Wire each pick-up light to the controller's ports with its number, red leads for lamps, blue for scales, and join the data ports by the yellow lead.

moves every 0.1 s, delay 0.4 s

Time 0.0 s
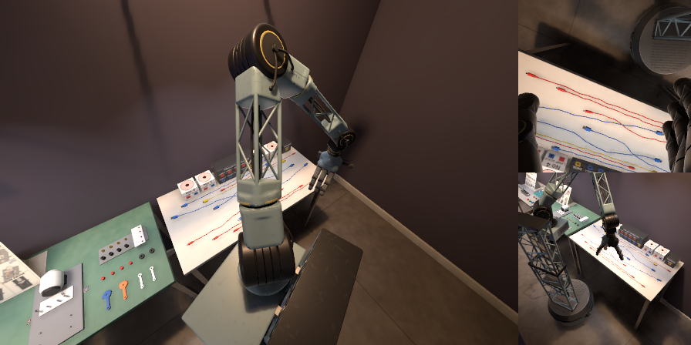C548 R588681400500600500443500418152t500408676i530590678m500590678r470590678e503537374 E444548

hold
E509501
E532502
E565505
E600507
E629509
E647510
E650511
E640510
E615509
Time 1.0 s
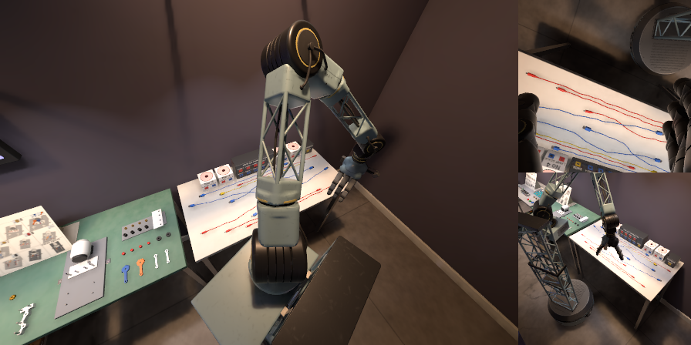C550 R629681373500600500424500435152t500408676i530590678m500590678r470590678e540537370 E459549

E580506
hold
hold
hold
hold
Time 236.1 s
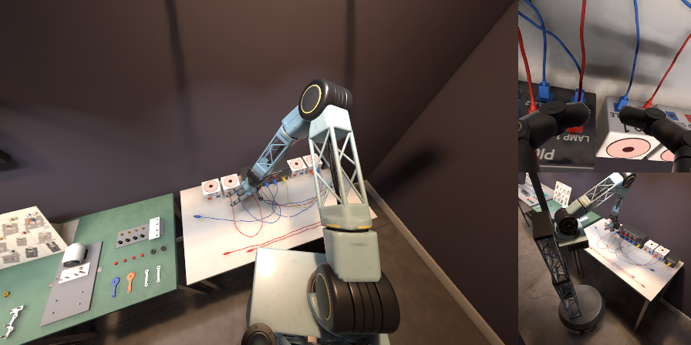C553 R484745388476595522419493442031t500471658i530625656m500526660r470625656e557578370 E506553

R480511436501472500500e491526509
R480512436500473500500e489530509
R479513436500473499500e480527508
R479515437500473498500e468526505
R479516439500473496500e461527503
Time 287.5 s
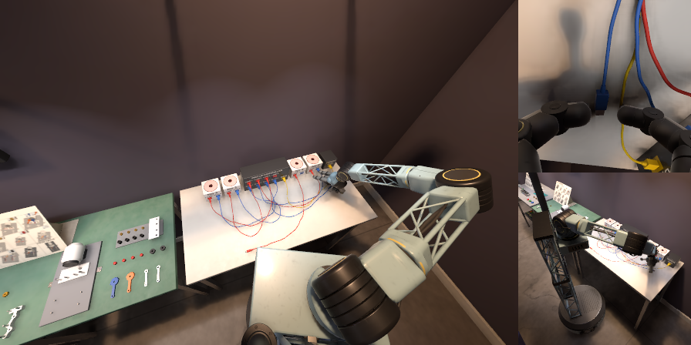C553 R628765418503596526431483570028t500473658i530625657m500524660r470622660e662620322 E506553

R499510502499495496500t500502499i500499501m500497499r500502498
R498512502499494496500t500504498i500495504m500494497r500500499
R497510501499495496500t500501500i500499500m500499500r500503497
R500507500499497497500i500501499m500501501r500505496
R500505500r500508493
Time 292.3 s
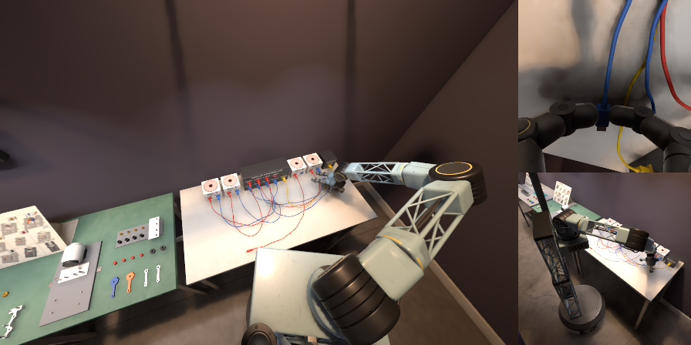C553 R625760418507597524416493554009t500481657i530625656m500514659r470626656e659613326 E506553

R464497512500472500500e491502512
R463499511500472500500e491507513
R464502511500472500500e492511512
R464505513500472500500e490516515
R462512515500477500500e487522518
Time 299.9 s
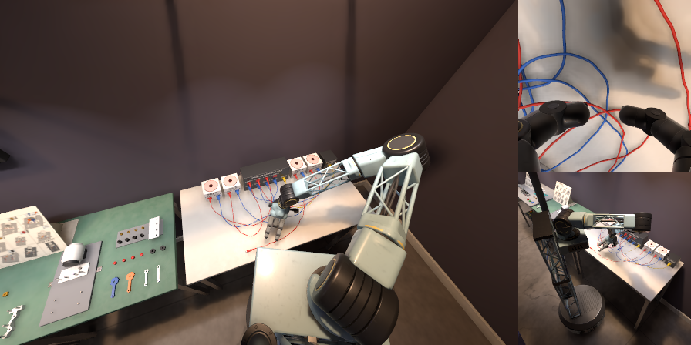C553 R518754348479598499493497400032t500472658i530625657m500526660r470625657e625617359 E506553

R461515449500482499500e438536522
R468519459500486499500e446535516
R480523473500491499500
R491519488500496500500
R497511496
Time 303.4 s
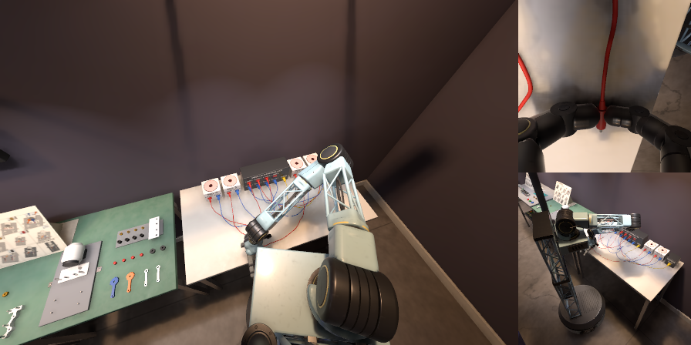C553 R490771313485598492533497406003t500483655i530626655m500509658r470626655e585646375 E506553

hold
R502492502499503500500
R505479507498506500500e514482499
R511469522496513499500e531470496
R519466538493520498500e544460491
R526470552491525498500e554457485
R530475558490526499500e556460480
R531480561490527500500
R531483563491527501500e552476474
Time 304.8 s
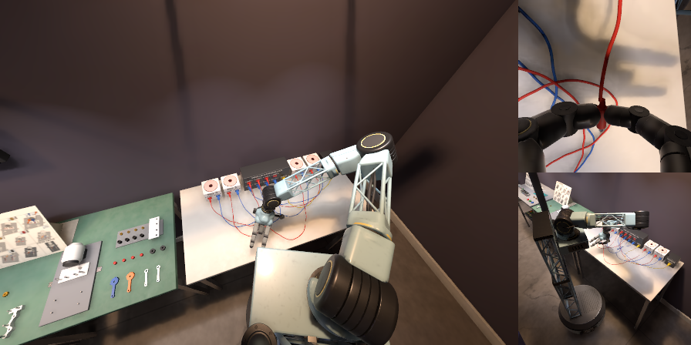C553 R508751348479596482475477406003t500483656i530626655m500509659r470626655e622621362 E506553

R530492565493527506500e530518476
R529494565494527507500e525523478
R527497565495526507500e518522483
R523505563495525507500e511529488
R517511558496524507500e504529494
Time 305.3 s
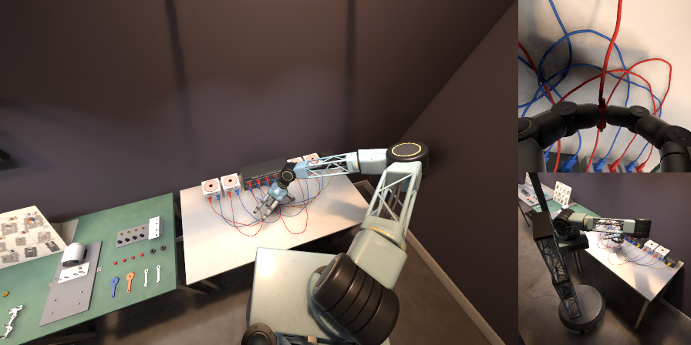C553 R523745380463591481438461432003t500483656i530626655m500509659r470626655e640625349 E506553

R509518545498518505500e498527499
R501519530500511503500e494521503
R497514514501505501500e495515502
R498507504501502500500e498505501
R499501500
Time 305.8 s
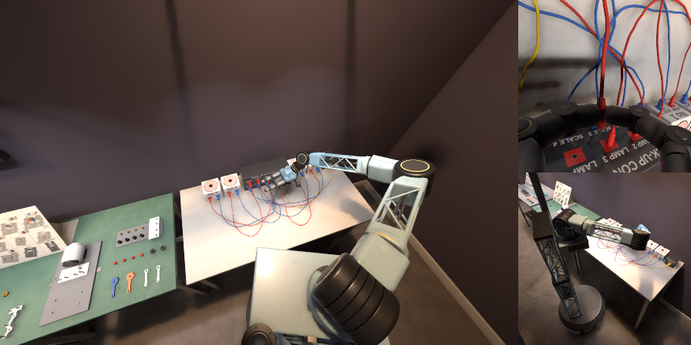C553 R534746412447584491422447468003t500483656i530626655m500509659r470626655e644638344 E506553

hold
hold
hold
R499498503499499500500
R497496507498499499500
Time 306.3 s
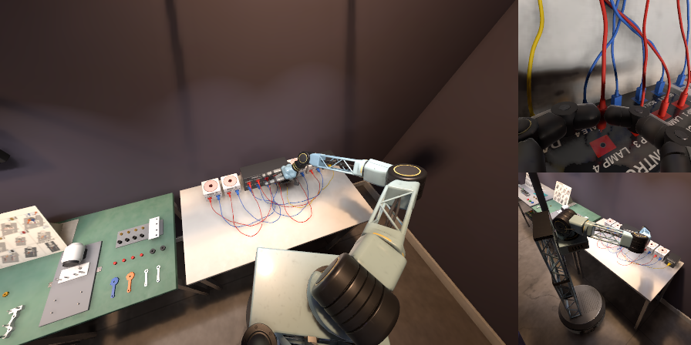C553 R533751418445583495421445473003t500483656i530626655m500509659r470626655e643642345 E506553

R496496510498499499500
R496498509499499499500
R498499507
R498499506
R498500506
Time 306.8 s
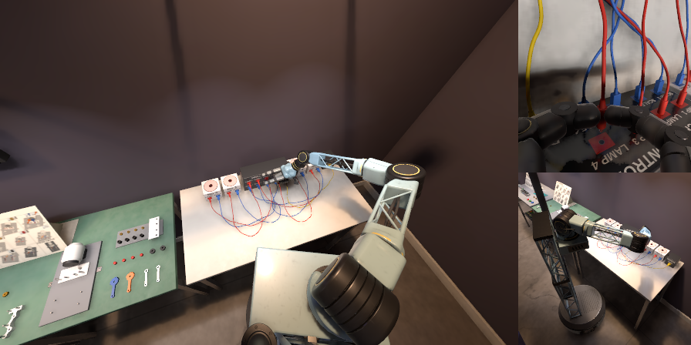C553 R532750420445583493420446473003t500483656i530626655m500509659r470626655e640641347 E506553

R497500505
R498500505
R499499504500500500500
R499499503
hold
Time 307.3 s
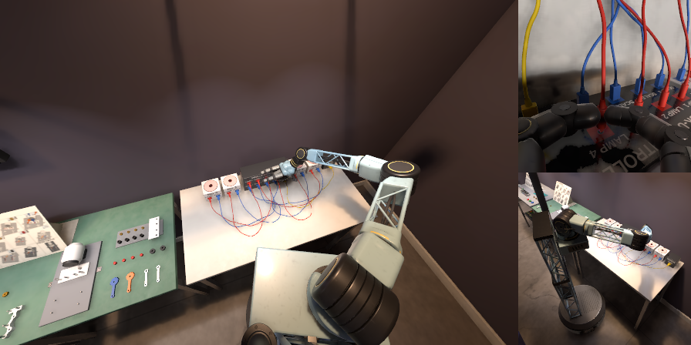C553 R532750423446584492420446473003t500483656i530626655m500509659r470626655e638642349 E506553

hold
hold
R500499504
R500499505
R499498507
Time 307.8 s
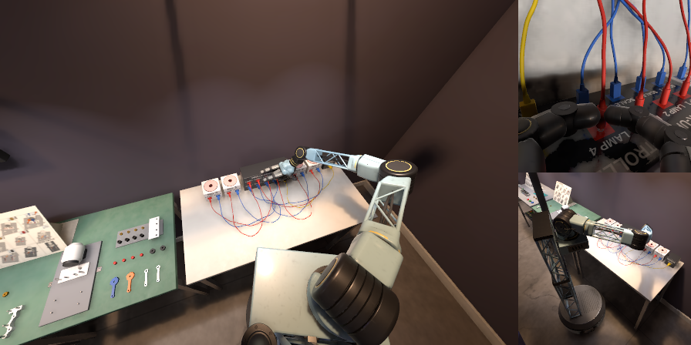C553 R531750424446584492420446473003t500483656i530626655m500509659r470626655e637642350 E506553

R498499509
R497499510
R497499510
R498499508
R498498509
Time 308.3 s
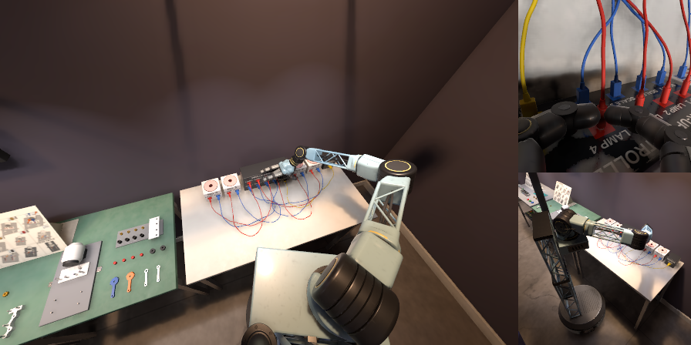C553 R531750425446584492420446473003t500483656i530626655m500509659r470626655e636642351 E506553

hold
hold
R499498505
R500498502
R501498500
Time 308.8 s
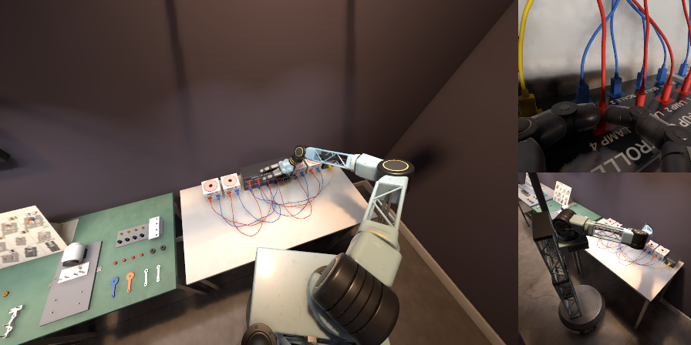C553 R530750426446584492420446473003t500483656i530626655m500509659r470626655e635643352 E506553

R501498499e503503497
R501499499e502503498
hold
hold
hold
Rt500508496m500486492
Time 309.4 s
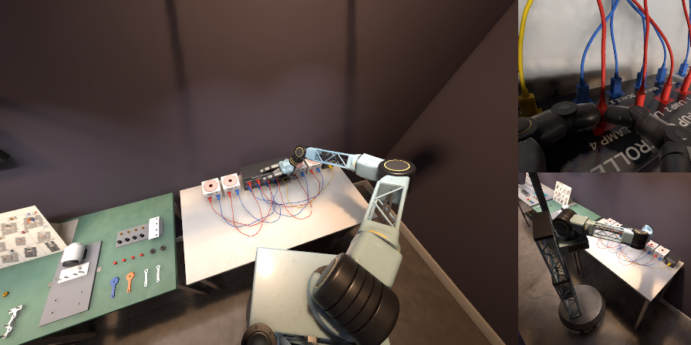C553 R531750425446584492420446473003t500483657i530626655m500509660r470626655e636643350 E506553

Rt500499500m500499500
R501499499501500501500m500501500
hold
R501500500501501500500t500499499m500501499
R500500500501501500500t500498500
Rt500495500m500505500
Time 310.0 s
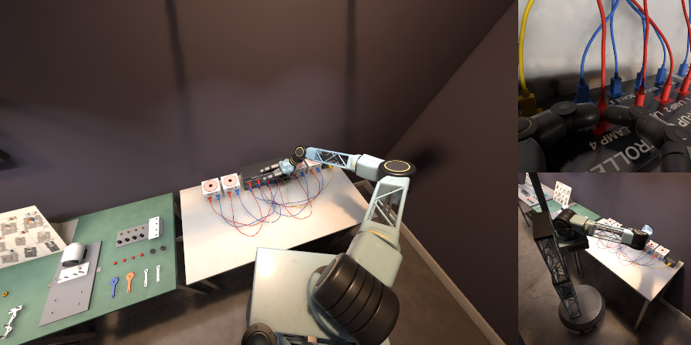C553 R531749425445583492421446473005t500482657i530626655m500510660r470626655e637643350 E506553

R501497499t500492501i500499501m500512500r500499501
R507491495501501500500t500492501m500513500
R514484489502501499500t500495501m500508500
R524479478504501497500t500499500i500499501r500499501
R530476467505502495500e532459472
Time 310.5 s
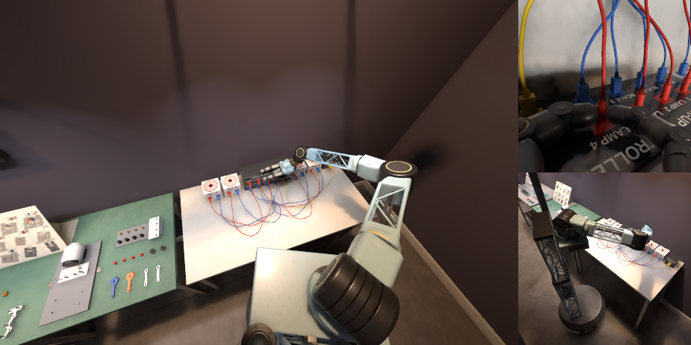C553 R531749425445583494421446473015t500478657i530626655m500516660r470626655e637643349 E506553

R535476457506502494500t500501500
R537477452506502494500
R539480450506502493500e528445461
R539479450506502493500e524444459
R540479450507502493500e519445457
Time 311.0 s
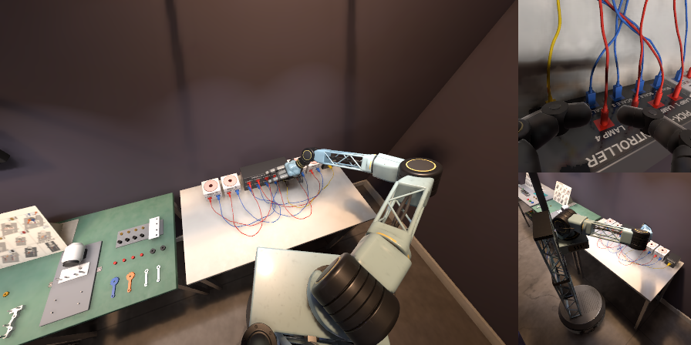C553 R543741413450587502417453472026t500474657i530625657m500523660r470625657e650628338 E506553

R540476452507502494500
R537477455506501494500
R533476460505501495500e509454457
R524479468504501496500e506467464
R515484476502500497500e505478473
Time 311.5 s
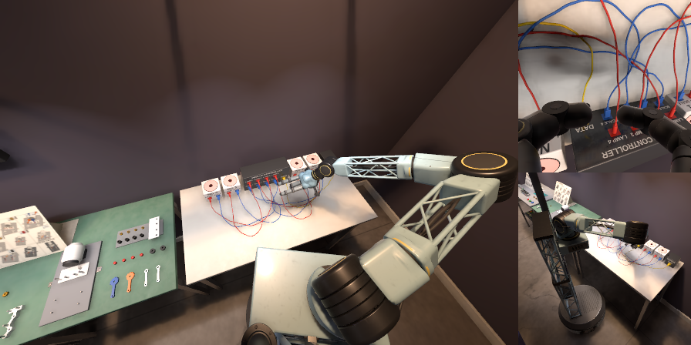C553 R565727387462591517410468470026t500474657i530625657m500523660r470625657e661597318 E506553

R506492487e501488487
R501497496
hold
hold
hold
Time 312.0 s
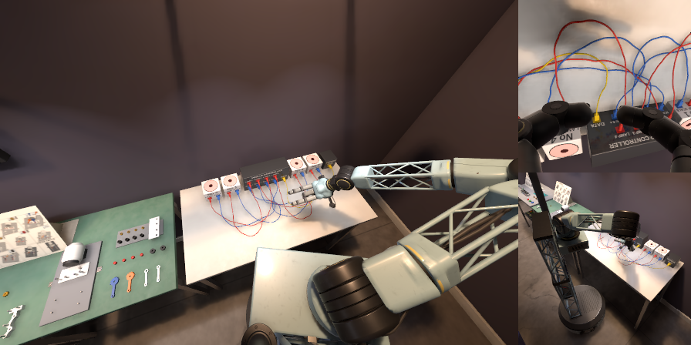C553 R574719374467592522408474469026t500474657i530625657m500523660r470625657e664581301 E506553

hold
hold
hold
hold
hold
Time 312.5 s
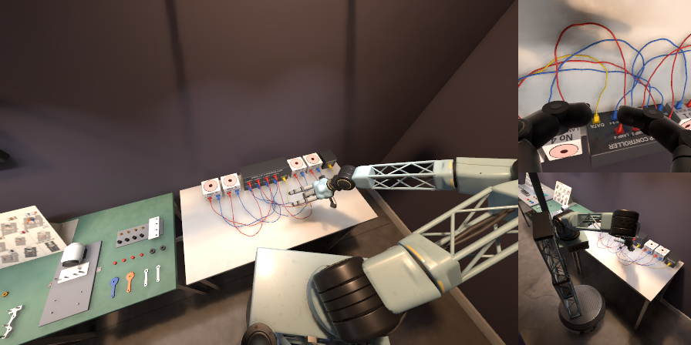C553 R574719374467592521409474469026t500474657i530625657m500523660r470625657e664581301 E506553

hold
hold
hold
hold
hold
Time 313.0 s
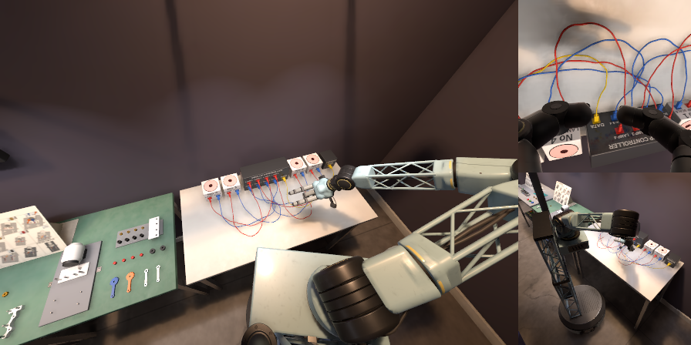C553 R574719374467592521409474469026t500474657i530625657m500523660r470625657e664581301 E506553

done
